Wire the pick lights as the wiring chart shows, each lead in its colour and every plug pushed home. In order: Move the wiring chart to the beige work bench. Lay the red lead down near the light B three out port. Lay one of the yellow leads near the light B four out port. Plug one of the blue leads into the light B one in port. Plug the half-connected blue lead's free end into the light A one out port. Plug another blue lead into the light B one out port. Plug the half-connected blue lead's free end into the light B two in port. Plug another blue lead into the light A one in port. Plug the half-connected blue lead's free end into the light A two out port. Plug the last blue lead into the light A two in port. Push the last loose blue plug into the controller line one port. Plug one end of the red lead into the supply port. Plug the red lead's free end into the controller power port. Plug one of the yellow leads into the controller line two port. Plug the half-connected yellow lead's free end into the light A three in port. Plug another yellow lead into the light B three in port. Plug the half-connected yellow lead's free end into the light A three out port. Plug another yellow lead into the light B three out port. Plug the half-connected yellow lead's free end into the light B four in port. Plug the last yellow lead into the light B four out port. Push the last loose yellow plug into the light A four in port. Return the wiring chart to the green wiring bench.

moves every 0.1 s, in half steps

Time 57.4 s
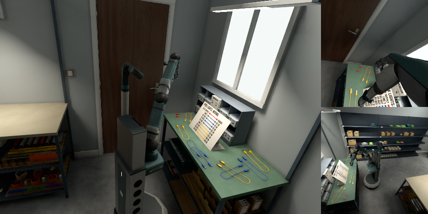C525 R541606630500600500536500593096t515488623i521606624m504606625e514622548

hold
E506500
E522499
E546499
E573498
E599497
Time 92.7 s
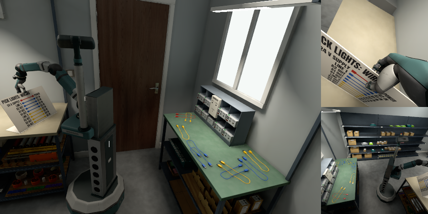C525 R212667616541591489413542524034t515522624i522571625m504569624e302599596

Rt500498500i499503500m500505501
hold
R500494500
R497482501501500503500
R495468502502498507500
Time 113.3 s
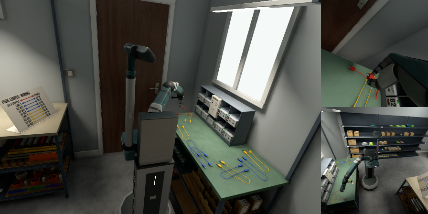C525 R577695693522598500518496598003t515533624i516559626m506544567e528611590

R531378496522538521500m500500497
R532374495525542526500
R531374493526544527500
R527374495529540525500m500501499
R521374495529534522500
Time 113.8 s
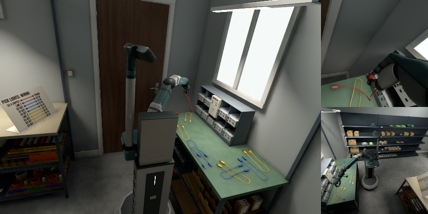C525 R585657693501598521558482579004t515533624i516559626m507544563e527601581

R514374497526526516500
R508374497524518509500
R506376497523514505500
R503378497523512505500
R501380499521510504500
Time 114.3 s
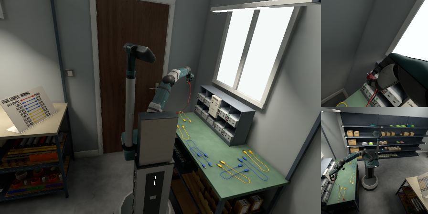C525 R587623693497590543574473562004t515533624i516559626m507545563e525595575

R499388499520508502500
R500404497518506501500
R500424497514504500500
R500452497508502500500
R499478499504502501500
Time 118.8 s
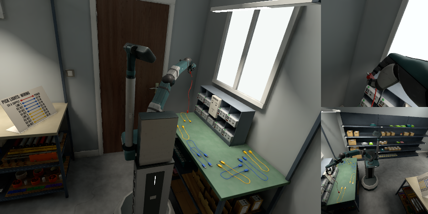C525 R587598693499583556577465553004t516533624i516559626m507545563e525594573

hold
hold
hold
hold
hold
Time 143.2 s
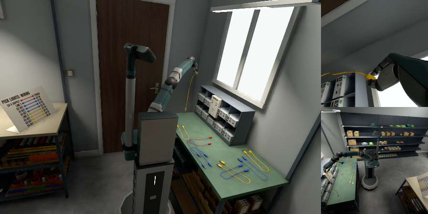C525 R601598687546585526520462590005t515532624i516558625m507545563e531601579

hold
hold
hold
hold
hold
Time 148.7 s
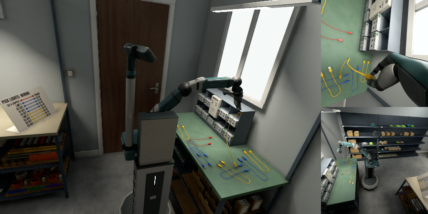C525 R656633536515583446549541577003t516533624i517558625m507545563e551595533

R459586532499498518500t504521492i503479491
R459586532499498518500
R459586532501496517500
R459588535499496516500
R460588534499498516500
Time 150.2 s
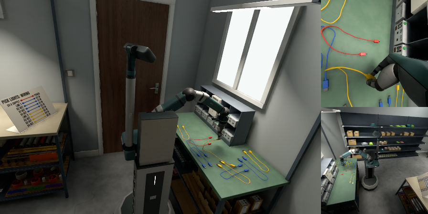C525 R646703556493583445531554578004t517532624i516558625m507545563e562607543

R569564502t502516495i502485495
R561562497501502499500t502518494i503484494
R549560494500504497500t501520493i503481492
R539556493t501521492i504478490
R537544493500502497500
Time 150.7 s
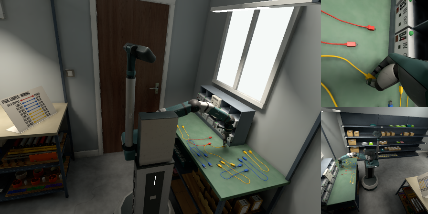C525 R659718555491583445533554577003t517533624i516558625m507545563e575628544

R535532495i504479491
R532524495
R528518493500502500500
R525514494
R520512497t502518494i503482493
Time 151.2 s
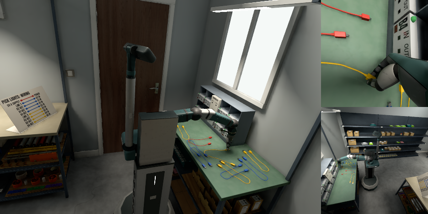C525 R667725554491583445534554577003t517533624i516558625m507545563e580645543

R510506498t502516495i503484494
Rt501509497i502490496
Rt500503499i500496499
Rt500499500i499501500
Rt500497500i499503500
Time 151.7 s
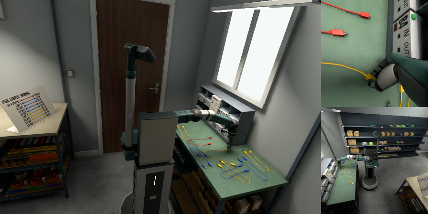C525 R668726553491583445534554577006t516531624i516560626m507545563e581648543

Rt501496500i500505500
Rt500488500i500513499m500499505
Rt499491500i500511500m500499504
Rt499495500m499499509
Ri499506501m499500506
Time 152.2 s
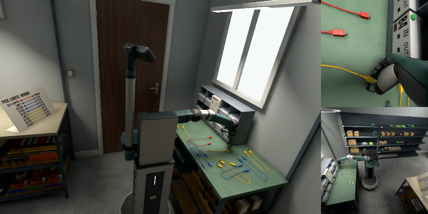C525 R668725553491583445534554577020t516521624i516568625m506543570e581647543

Ri499506501m499500506
R500500503i499507501m500500502
R502486507i499507501m500500502
R503472511i499507501
R502458513500498500500t499500500i499502500
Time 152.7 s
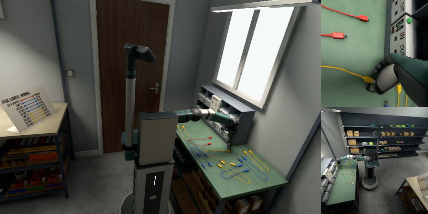C525 R668722555491583445534554577023t516521624i515576626m506543574e581647544

R503448517i500498500
R505450518500498500500i500497499m500501501
R505456515
R503474508i500498500
hold
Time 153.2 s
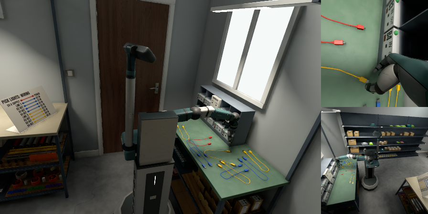C525 R669712558493583445533554578022t515521624i515573625m506543574e580644545

hold
hold
R496496499501500496500
R490492499501498490500
R479484499504496484500
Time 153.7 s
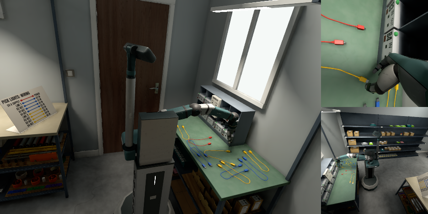C525 R668711558498584446534552578022t515521624i515572626m506544575e578637545

R470480502504492479500
R461474504503490470500
R453470506504488463500
R446466505504486460500
R444466505504486457500
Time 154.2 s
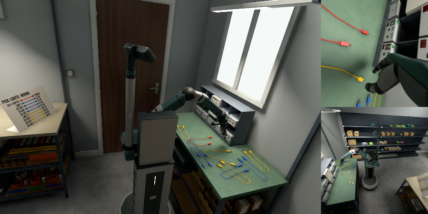C525 R657703559531581451540536584022t515521624i515572626m506544575e561606543

R441466505503486453500
R438466505504484452500
R438468505503486450500
R441470505501486452500
R453474503500490462500
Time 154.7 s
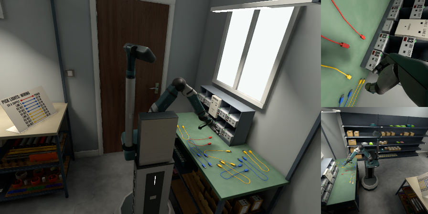C525 R642693561569559459540516590022t515521624i515572626m506544575e541589540

R469482501501494473500
R483490501499496483500
R492496500500498492500
R496498499
hold
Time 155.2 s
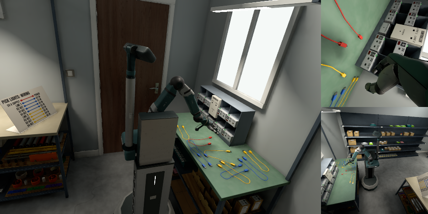C525 R639690561577551461539511591022t515521624i515572626m506544575e538587540

hold
hold
R500500503 B504500499
B514500499
B528500500
R499502504 B542500501
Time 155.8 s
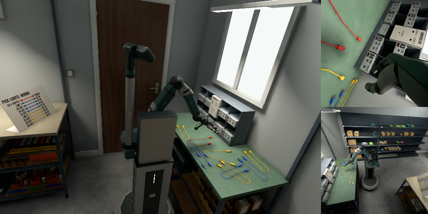C525 R638690564576551461539511591022t515521624i515572626m506544575e536587546

B552500500
B557500500
B558500500
B555500500
B547500500
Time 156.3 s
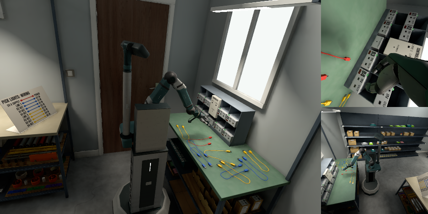C525 R629690592576551461539511591022t515521624i515572626m506544575e527587574

B536500500
B522500500
B508500499
B501500493
B499500482
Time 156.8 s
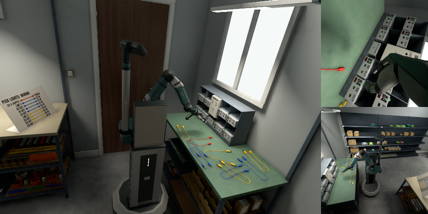C525 R626690604576551460540511591022t515521624i515572626m506544575e524587584

B500500469
R500500500 B500500458
B500500449
B499500441
B500500434
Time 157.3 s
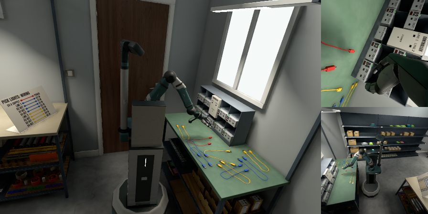C525 R631690580569551448554511583022t515521624i515572626m506544575e528587577

B500500429
R500498500 B500500425
R499498497 B500500423
R499500497 B500500422
B500500424
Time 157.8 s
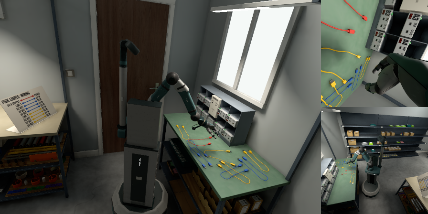C525 R632690539551551431576511564022t515521624i515572626m506544575e532587566

B500500428
B500500433
B500500439
B500500447
B500500457
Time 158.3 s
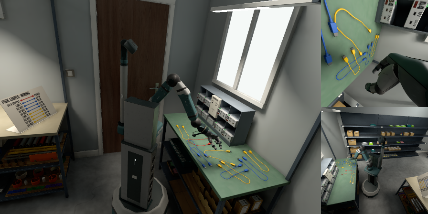C525 R624690507534551421588511546022t515521624i515572626m506544575e532587555

R500500502 B500500467
B500500478
B500500489
R502500502
hold
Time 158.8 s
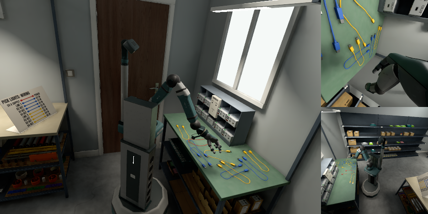C525 R619690496527551419592511537022t515521624i515572626m506544575e532587552

R500500500
hold
hold
R489514524500496500500
R477530551500494500500
R470540565500492500500
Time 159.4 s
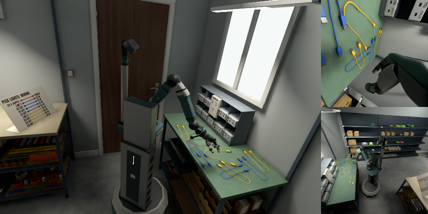C525 R617693499529551419591511539022t515521624i515572626m506544575e532587553

R470544567500490500500
R476550559500490500500
R481554552500492500500
R491556536500494500500
R501556524500494500500
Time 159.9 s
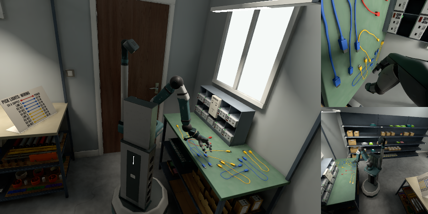C525 R611707516536551422588511547022t515521624i515572626m506544575e540591553

R506552514
R508542508
R506526504
R504514502
hold
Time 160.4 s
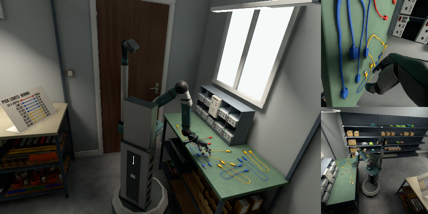C525 R612716517537551422587511548022t515521624i515572626m506544575e548598551

hold
hold
R504508492
R510518484502504500500
R513526476502506500500
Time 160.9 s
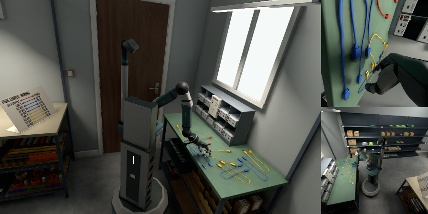C525 R613719516536552422587510548022t515521624i515572626m506544575e550600549

R513530472502506500500
R511530474502506500500
R509528478
R508522482500504500500
R506516486
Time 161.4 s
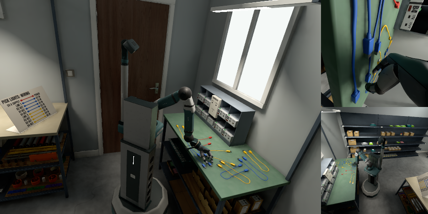C525 R616727509533553422589510544022t515521624i515572626m506544575e555607545

R504514492
R504510494
R502504496
R500504498
Rt500504500i500494500
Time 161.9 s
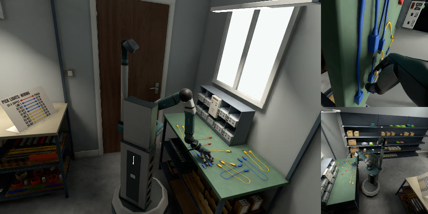C525 R617728508532552421590510543022t515521624i514572625m506544575e556609544

hold
Ri501494500
Rt500503500i501493499
Rt500503500i501492499
Ri501493500
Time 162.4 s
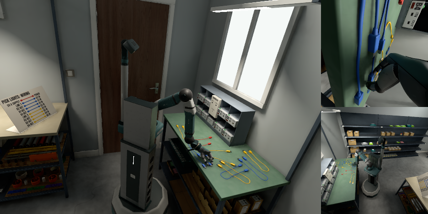C525 R617729508532552421590509543013t515526624i515565625m506544575e556609543

R498502500t500503500i501495500
Rt500503500i501494500
Rt500504500i501493499
Rt500504500i501493499
Rt500504500i501493499
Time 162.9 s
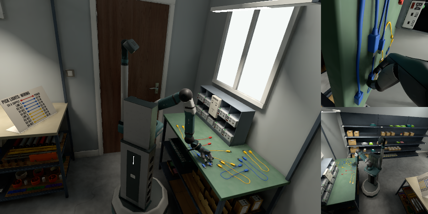C525 R617729508532552421590509543007t515530624i516560626m506544575e556609544

Rt500503499m500500499
Rt501511496i502486495m500500497
Rt502520493i504479491
Rt502522492i504477489m500500497
Rt502522492i504477490m500500497
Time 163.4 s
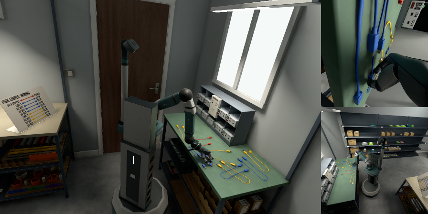C525 R617728507533552421590509543003t514532624i518557626m506544571e556609544

Rm500500497
Rt504522493m500500497
Rm500500497
R498502500
R498492500t506521492m500500497
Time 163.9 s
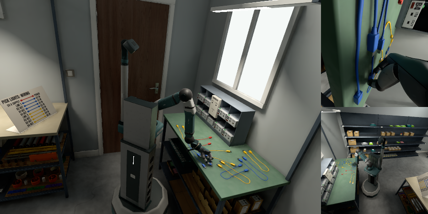C525 R617728508532552421590510543003t513533624i517557626m506544567e556609544

R496474502
R496444508t506519493i502480491m500500497
R494420516500498500500t504512497i500487495m500500497
R491400522500496500500t504509498i500489496m500501498
R487390526498494500500t503510497
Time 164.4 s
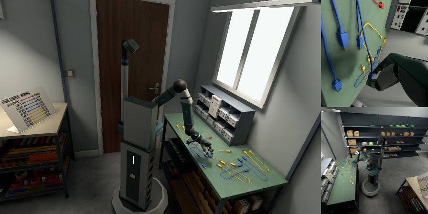C525 R615708511534552422589510545005t517531624i516557626m506545563e545595550

R485384528492492498500t502514496i502486495
R485382526488490498500t502517495i503484494
R487380524482488498500t502519494i503482493
R489380524476484497500t502521492i504480491
R489380522472484495500t502523492i504477490
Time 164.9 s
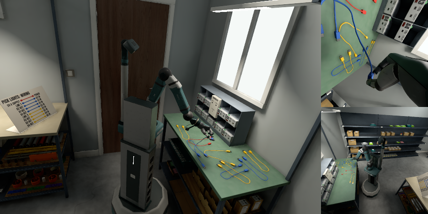C525 R612675519545538419583516553004t517532624i517557626m506545563e517579564

R489382520470486495500
R494380516470486493500t502522492
R500378512474490491500t502519493i501480491
R506380506478492487500t503521492i502478490
R510378500480496485500t503519493i503480491
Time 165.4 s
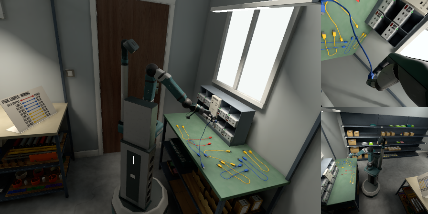C525 R612644522555515418579522557004t517532624i516557626m506545563e492576573

R514378496482498482500t502517494i503483493
R516376494483498480500t501515495i502485494
R514382494485500480500t501517494i503483493
R514388494486500482500t502519493i504481492
R512406494488500484500t502521492i504479491
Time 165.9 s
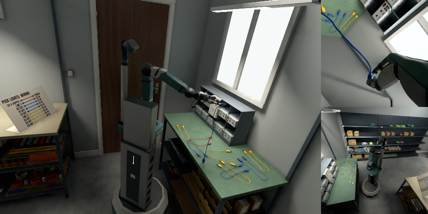C525 R616608521556492418582517555004t517532624i519557626m506545563e484577576

R510426496490500488500t502522492i503477490
R506454498494500492500i501477489
R502476500496500496500t502515495i502483493
R502490500t502513496i502486495
Rt502509497i502490496
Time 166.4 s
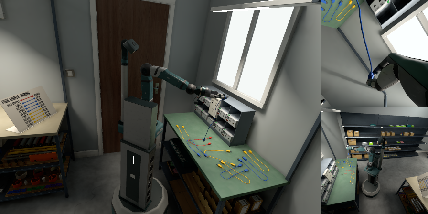C525 R617599520556485418583515554004t516532624i516557626m506545563e483577576

R500500500500500498500
hold
hold
hold
hold
